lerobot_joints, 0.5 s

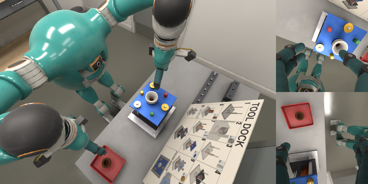R joints 140 82 -84 102 125 -107 -125, 437 -249 227, -17 1 -99, -99 1 17, 126, tips 0 -76 145, 12 74 146, -12 74 147. L joints 144 50 -80 79 -64 103 -6, 513 58 255, 0 0 -100, 34 -94 0, 69, tips 0 44 145, 12 -43 147, -12 -43 146. Torso joints 363. Base. Camera 626 -185 634, -32 34 -88, 79 61 -6
{"right_j1.pos": 140.5, "right_j2.pos": 82.2, "right_j3.pos": -84.4, "right_j4.pos": 101.7, "right_j5.pos": 124.5, "right_j6.pos": -107.2, "right_j7.pos": -125.4, "right_grip.pos": 100, "right_thumb_x.pos": 0.0, "right_thumb_y.pos": -75.7, "right_thumb_z.pos": 145.0, "right_index_x.pos": 11.5, "right_index_y.pos": 74.2, "right_index_z.pos": 146.3, "right_middle_x.pos": -11.5, "right_middle_y.pos": 73.6, "right_middle_z.pos": 146.9, "left_j1.pos": 143.5, "left_j2.pos": 49.7, "left_j3.pos": -80.0, "left_j4.pos": 79.5, "left_j5.pos": -63.5, "left_j6.pos": 103.2, "left_j7.pos": -6.0, "left_grip.pos": 55, "left_thumb_x.pos": 0.0, "left_thumb_y.pos": 43.9, "left_thumb_z.pos": 145.4, "left_index_x.pos": 11.5, "left_index_y.pos": -42.8, "left_index_z.pos": 146.7, "left_middle_x.pos": -11.5, "left_middle_y.pos": -42.6, "left_middle_z.pos": 146.5, "t1.pos": 362.8, "forward.pos": 0.0, "left.pos": 0.0, "turn_left.pos": 0.0}

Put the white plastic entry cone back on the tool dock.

{"right_j1.pos": 140.3, "right_j2.pos": 82.2, "right_j3.pos": -84.5, "right_j4.pos": 101.7, "right_j5.pos": 124.5, "right_j6.pos": -107.2, "right_j7.pos": -125.5, "right_grip.pos": 100, "right_thumb_x.pos": 0.0, "right_thumb_y.pos": -75.4, "right_thumb_z.pos": 145.1, "right_index_x.pos": 11.5, "right_index_y.pos": 74.2, "right_index_z.pos": 146.4, "right_middle_x.pos": -11.5, "right_middle_y.pos": 73.5, "right_middle_z.pos": 147.0, "left_j1.pos": 145.4, "left_j2.pos": 65.6, "left_j3.pos": -84.8, "left_j4.pos": 89.3, "left_j5.pos": -61.4, "left_j6.pos": 103.3, "left_j7.pos": 21.0, "left_grip.pos": 56, "left_thumb_x.pos": 0.0, "left_thumb_y.pos": 43.3, "left_thumb_z.pos": 145.3, "left_index_x.pos": 11.5, "left_index_y.pos": -43.1, "left_index_z.pos": 146.7, "left_middle_x.pos": -11.5, "left_middle_y.pos": -43.0, "left_middle_z.pos": 146.5, "t1.pos": 363.5, "forward.pos": 0.1, "left.pos": -0.1, "turn_left.pos": 0.0}
